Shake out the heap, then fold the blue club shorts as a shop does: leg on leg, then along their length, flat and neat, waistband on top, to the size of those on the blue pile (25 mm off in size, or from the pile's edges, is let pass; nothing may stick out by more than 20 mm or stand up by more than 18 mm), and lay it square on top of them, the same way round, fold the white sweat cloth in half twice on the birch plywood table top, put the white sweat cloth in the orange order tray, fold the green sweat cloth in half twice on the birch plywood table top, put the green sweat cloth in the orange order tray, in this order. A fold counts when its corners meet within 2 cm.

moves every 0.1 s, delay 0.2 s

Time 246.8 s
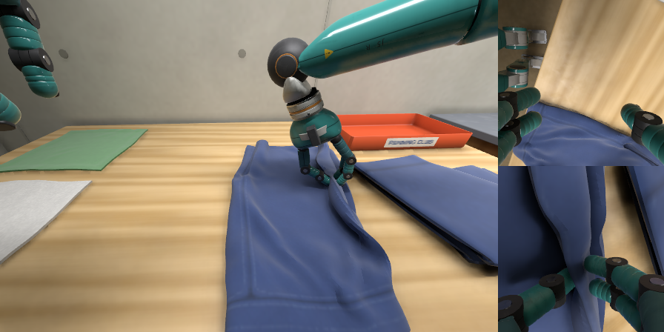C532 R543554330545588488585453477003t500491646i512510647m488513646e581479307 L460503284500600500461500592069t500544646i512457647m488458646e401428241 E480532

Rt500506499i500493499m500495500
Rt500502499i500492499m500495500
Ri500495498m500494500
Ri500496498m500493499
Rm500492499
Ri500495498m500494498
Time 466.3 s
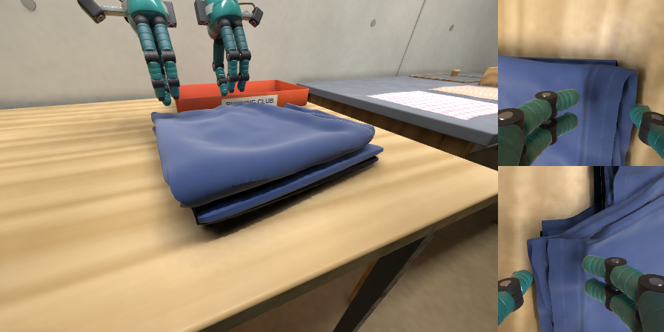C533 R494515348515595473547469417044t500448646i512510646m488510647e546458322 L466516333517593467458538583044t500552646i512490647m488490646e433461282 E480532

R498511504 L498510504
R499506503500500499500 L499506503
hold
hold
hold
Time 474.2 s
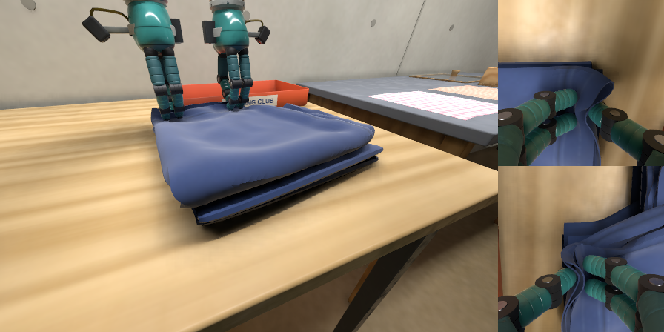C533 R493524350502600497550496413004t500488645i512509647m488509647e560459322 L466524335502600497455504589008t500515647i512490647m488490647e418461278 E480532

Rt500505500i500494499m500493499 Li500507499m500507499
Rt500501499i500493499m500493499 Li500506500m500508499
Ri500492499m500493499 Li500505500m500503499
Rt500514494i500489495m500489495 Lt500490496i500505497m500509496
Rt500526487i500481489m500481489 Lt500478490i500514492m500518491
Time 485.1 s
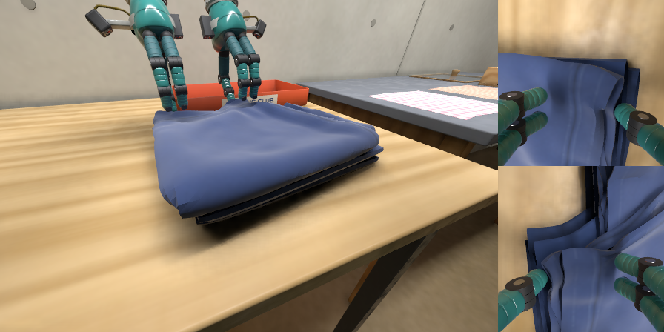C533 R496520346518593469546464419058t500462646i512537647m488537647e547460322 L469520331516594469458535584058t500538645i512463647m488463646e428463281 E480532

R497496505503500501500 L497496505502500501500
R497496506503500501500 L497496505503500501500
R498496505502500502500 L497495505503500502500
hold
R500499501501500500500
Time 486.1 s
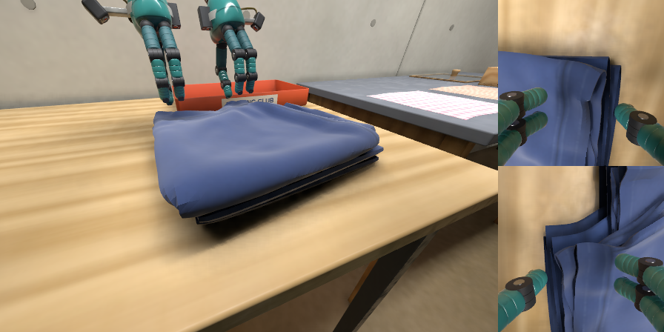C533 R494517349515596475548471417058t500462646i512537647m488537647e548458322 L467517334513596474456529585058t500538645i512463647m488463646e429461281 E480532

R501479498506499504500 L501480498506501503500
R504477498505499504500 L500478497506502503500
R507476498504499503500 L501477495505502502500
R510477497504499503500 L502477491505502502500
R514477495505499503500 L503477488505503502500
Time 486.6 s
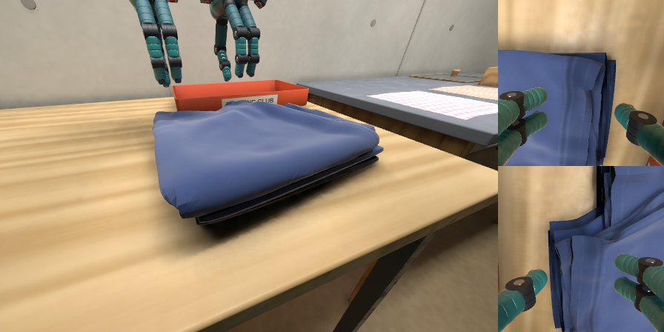C533 R495506349509598484550481416058t500462646i512537647m488537647e556451322 L467507334508598483457519588058t500538645i512463647m488463646e423453279 E480532

R518478494505499503500 L504478485505503502500
R521480493504499503500 L504480483504503502500
R525481493504499502500 L504480480504503502500e487483491
R527482492504499502500 L505481477505502502500
R527484492504499503500 L505484477504502502500
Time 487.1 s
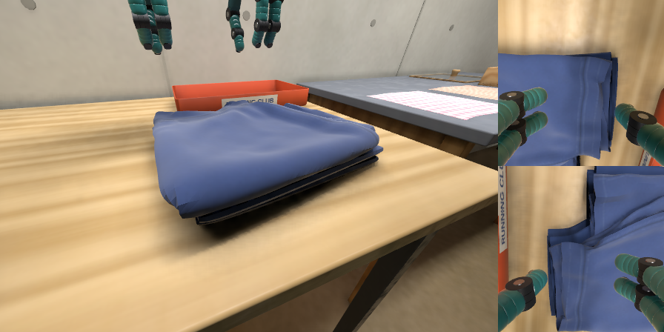C533 R504495346504600493553492415058t500462646i512537647m488537647e572444319 L469495326504600492461509592058t500538645i512463647m488463646e416445275 E480532

R526489493503499502500 L504488479503502502500
R521492495502499501500 L503491484502502501500
R514495496501499501500 L502494488502501501500
R507498497 L501497494
hold
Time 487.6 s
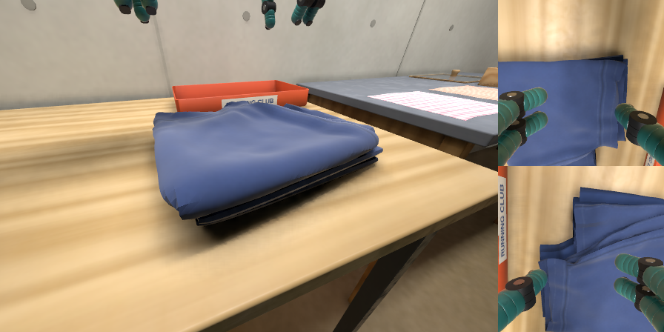C533 R518488342500600500555500416058t500462646i512537647m488537647e586442314 L471488315500600500464500593058t500538645i512463647m488463646e410440272 E480532

L500500500
R500500501 L500500500
R499500500t500496500i500504500m500504500 L500501500t500504500i500496500m500496500
R494504495t500488500i500513500m500513500 L504505500500499500500t500513500i500487500m500487500
R489509490500501500500t500480500i500520500m500520500 L508511500500497500500t500520500i500480500m500479500
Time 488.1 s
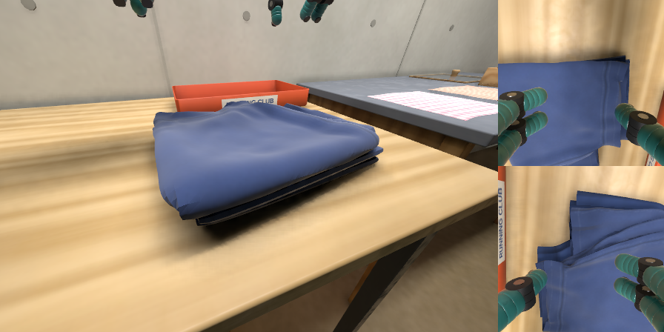C533 R518488342500600500555500416059t500461646i512538647m488538647e587442314 L471488315500600500464500593060t500539645i512462647m488462646e411440271 E480532

R483515486500502500500t500480500i500521500m500521500 L511518501500496500500t500519500i500479500m500479500
R480520483500502500500m500514499e489503505 L513524501500495500500t500514500
R481524483500502500500 L513527501500494500500t500507500e507511506
R484525486500502500500t500497500 L511526501500494500500e507508505
R488526491500502500500 L507525500500494500500
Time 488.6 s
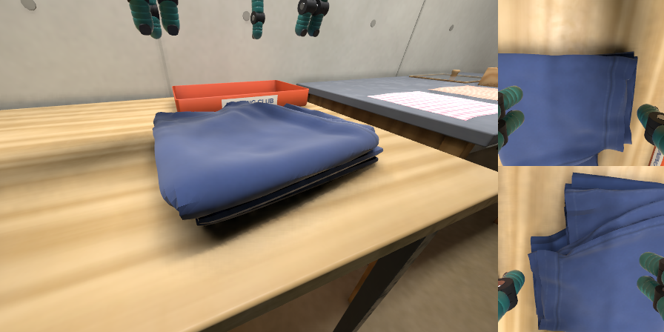C533 R511495335500600500553500415105t500439646i512561647m488561647e582444316 L476497315500600500458500591106t500562646i512439647m488439647e414445274 E480532

R492527494500502500500 L504526500500495500500
R496529497 L502528500500497500500
R498530498 L501527500
R500526499 L500523500
R500518500 L500516500
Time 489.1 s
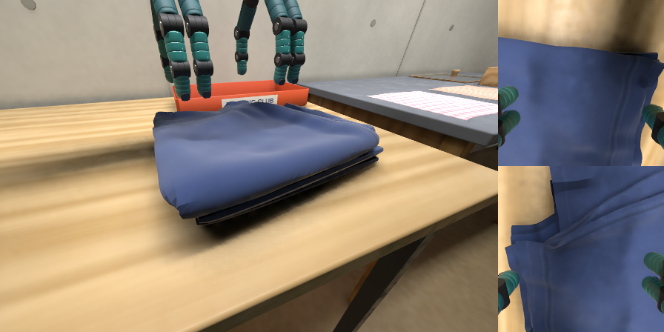C533 R506510331500600500550500413108t500436646i512562647m488562646e579450319 L479511315500600500450500587108t500563646i512438647m488438647e415452276 E480532

R500509500 L500508500
hold
hold
hold
R500501500 L500501500
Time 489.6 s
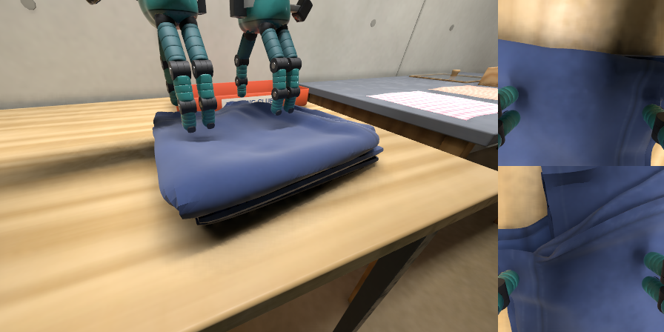C533 R506517331500600500550500413108t500436646i512562647m488562646e579453319 L479517315500600500450500587108t500563646i512438647m488438647e415454276 E480532

R500504500 L500503500
R500506500 L500505500
R500505500 L500506500
R500505500 L499506500
R500505500 L499505500
R500506500 L500505500
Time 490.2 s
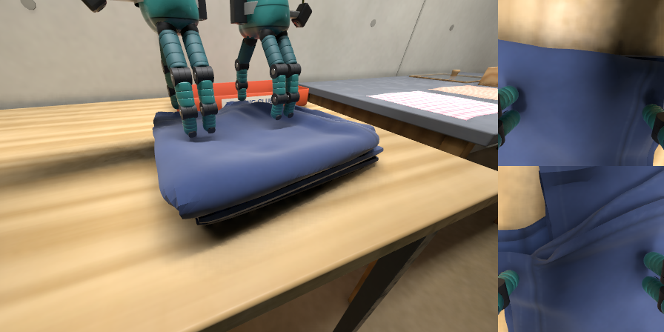C533 R506519331500600500550500413108t500436646i512562647m488562646e579454319 L479519315500600500450500587108t500563646i512438647m488438647e415456276 E480532

R500506500 L500505500
R500506500 L500505500
R500505500 L500505500
R501505500 L500506500
R501506500 L500506500
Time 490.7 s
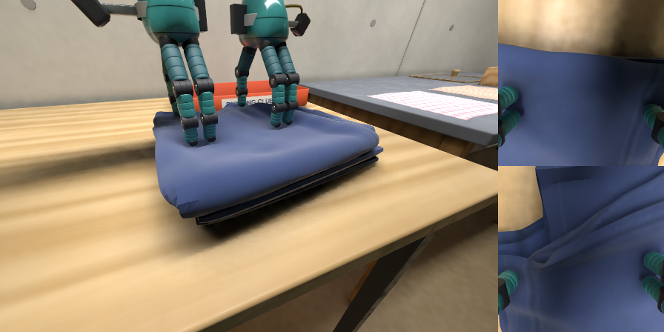C533 R506522331500600500550500413108t500436646i512562647m488562646e579456319 L479522315500600500450500587108t500563646i512438647m488438647e415457277 E480532

R500506500 L500505501500500499500
R500506500 L500505501
R500500500t500501500 L500500500500500500500
R500499500500500500500i500499500
hold
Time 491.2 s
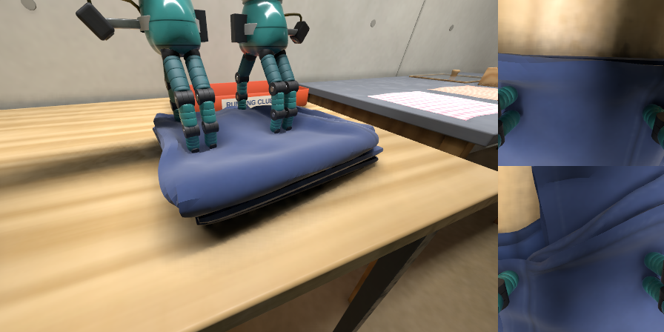C533 R506524331500600500550500413109t500436646i512563647m488563646e579456319 L479524315501600500450501587109t500563646i512437647m488438647e415459277 E480532

L500500500i500501499
Rm500499501
hold
Rt500501500
hold
L500501500i500501501
R501501500 L500502500m500501500
Rm500499500
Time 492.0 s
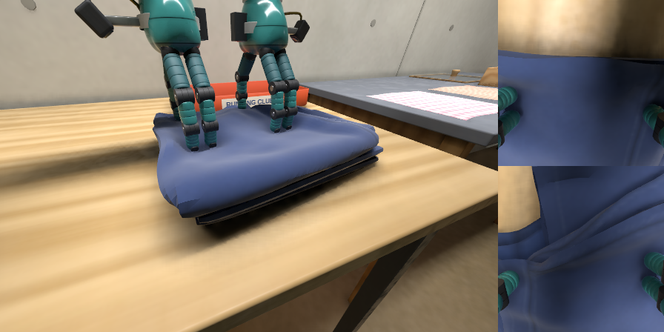C533 R506524331500600500550500413108t500437645i512562647m488562647e579456319 L479523315500600500450501587109t500563646i512438646m488438647e415458277 E480532

R500501501 L500501501
R500502503 L500501503
R501502504 L501501504
R501501504m500499500 L501502504
R501501505 L501501505
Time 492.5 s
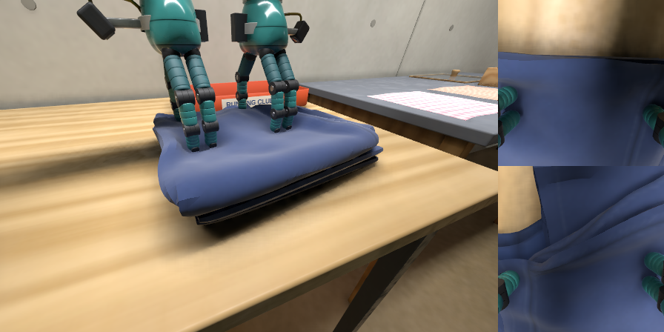C533 R506524332500600500550500413108t500437645i512563646m488562647e579456319 L479524316501600499450501587109t500563646i512438646m488438646e415459277 E480532

R501501505 L500501505
R501502505 L500501505
R501501505i500498500 L501502504i500502501
R501501504 L501502503
Rm500498500
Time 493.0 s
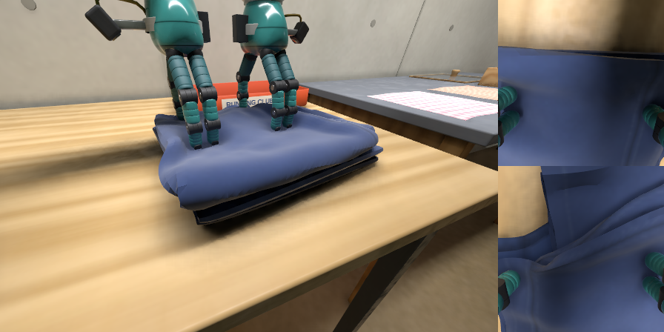C533 R506524333500600500550500413108t500438646i512563646m488563646e579457319 L479524318501600499451501587109t500563646i512437646m488438646e417459277 E480532

Rt500499500i500498501
hold
Li500503501m500502501
Ri500497501 Li500503500
Li500504500
R500497502 L500497502
R500490502 L500491502
R500481502t500499499 L500483502501499500500
R501474500t500499500i500500499m500500501 L500476502i500499500
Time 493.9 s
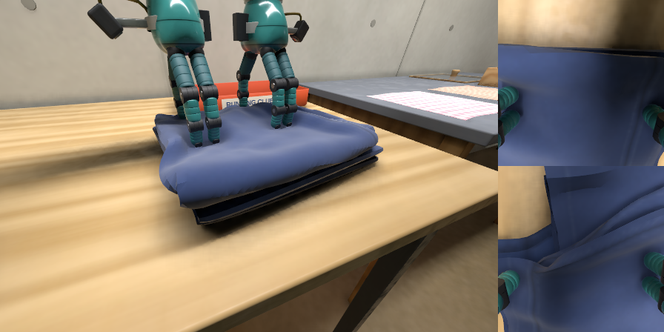C533 R506522334500600500550500413107t500437646i512561647m488562646e579456319 L479522319501600499451501587107t500563646i512440647m488438647e417458278 E480532

R501470500t500500501i500501499m500501500 L499471501i500498500m500499500
R502471501t500501500 L499471500500502501500
R505472503500499500500t500501500 L497472498500504501500
R508472505500498500500i500501500 L496472497500504500500i500499500e495482495
R510473507500498500500 L494472497500505500500
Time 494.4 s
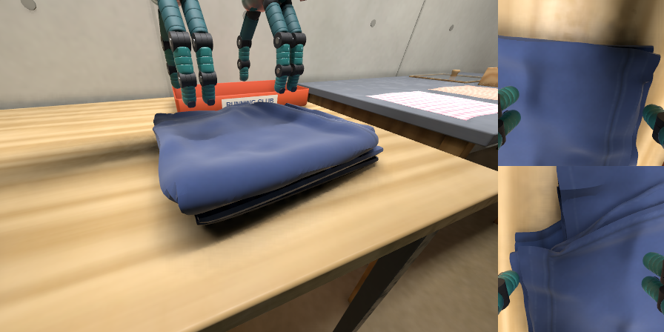C533 R508505335500600500551500414107t500437645i512561646m488562647e581449318 L478506318500600500453500588108t500563646i512439647m488438647e417451277 E480532

R512473508 L492472496500505500500
R515474510500499500500 L489473495500505500500
R517475511500498500500 L486473494500505500500
R516479510 L488476493500504500500
R513484509500499500500 L491482494500503500500
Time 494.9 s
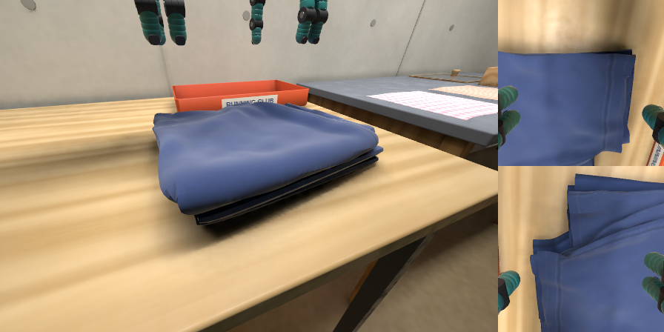C533 R515492339499600500553501415108t500437645i512562646m488562646e585444315 L473492316500600501461499592108t500563646i512438647m488438647e412443273 E480532

R508490505 L494490497499502500500
R503496502
hold
hold
R499501500500499500500t500501500i500498500m500499500
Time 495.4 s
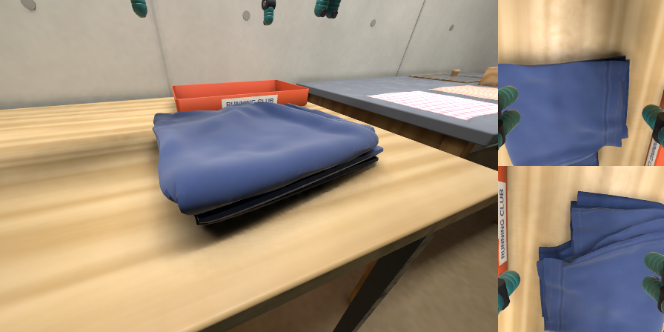C533 R519488342499600500554501416108t500437645i512562646m488562646e587442314 L471487315500600500464500593108t500563646i512438647m488438647e410441272 E480532

R494505499500497500500t500509500i500490500m500490500
R488509498500494499500t500512500i500487500m500488500
R482515496500490499500i500487500m500488500e486502506 L500500500
R478520495500487500500t500506500i500487500m500488500
R480523495500485500500t500504500i500487500m500488500
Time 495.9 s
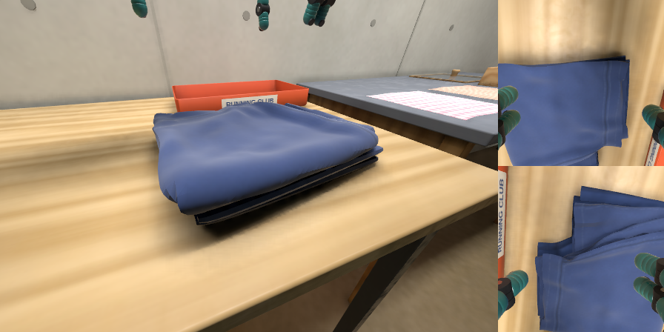C533 R513493341500600500564500423084t500448646i512548646m488550646e584443316 L471487315500600500464500593108t500563646i512438647m488438647e410441272 E480532

R484525496500485500500t500505500i500488500m500488500
R489525498500486500500t500507500i500489500m500488500
R494526499500488500500t500509500i500495500m500495500
R498527500500493500500t500509500i500496500m500495500
R500528500t500511500m500497500
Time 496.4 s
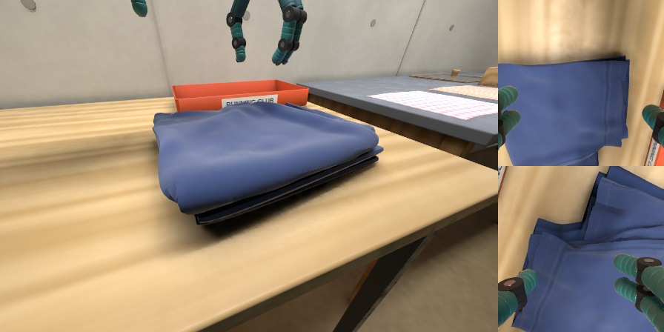C533 R506505339500600500580500440061t500456646i512534646m488535647e578449319 L471487315500600500464500593108t500563646i512438647m488438647e410441272 E480532

R500523500t500506499i500493499m500493499
R500516500t500502500i500499500m500498500
R500509500t500505500i500496500m500496500
R500503500t500515497i500491498m500490498
Rt500502500i500502500m500501500
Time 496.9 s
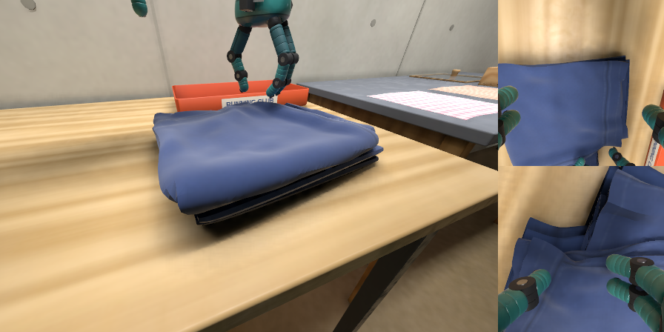C533 R506515339500600500581500441047t500466645i512530646m488530646e578454319 L471487314500600500464500593108t500563646i512438647m488438647e410441272 E480532

hold
hold
R500501500
R500503500
R500505500
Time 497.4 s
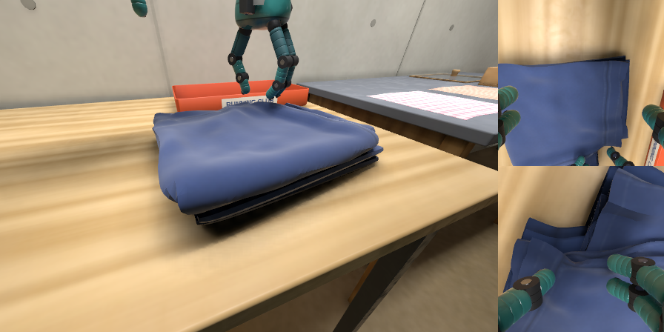C533 R506515339500600500581500441046t500468645i512531646m488531646e578454319 L471487315500600500464500593108t500563646i512438647m488438647e410441272 E480532

R500505500
R500505500
R500505500
R500505500
R500505500
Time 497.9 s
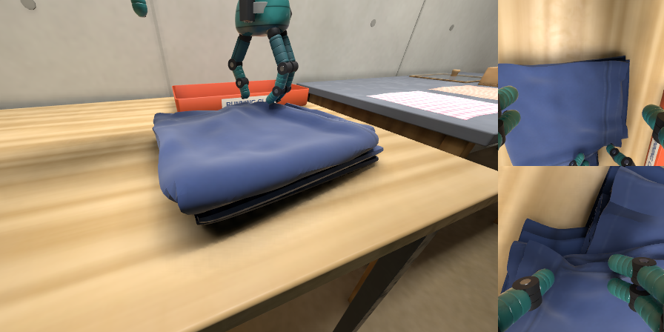C533 R506518339500600500581500441046t500468645i512531646m488531646e578456320 L471487315500600500464500593108t500563646i512438647m488438647e410441272 E480532

R500505499
R500505499
R500505500
R500505500
R500505499
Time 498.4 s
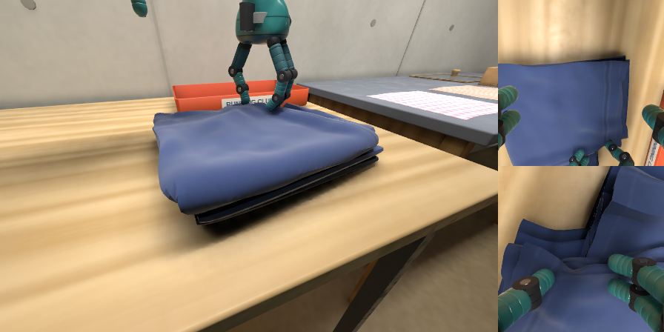C533 R506521339500600500581500441046t500468645i512531646m488531646e578457320 L471487315500600500464500593108t500563646i512438647m488438647e410441272 E480532

R500505499
R500505500
R500506500
R500506500t500499500
R500506500
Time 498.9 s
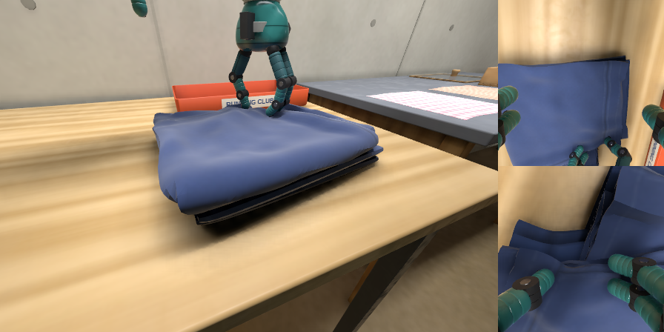C533 R506523339500600500581500441046t500468645i512531646m488531646e578458320 L471487315500600500464500593108t500563646i512438647m488438647e410441272 E480532

R500505500m500501501
R500500500
Ri500500501
Rm500502501
hold
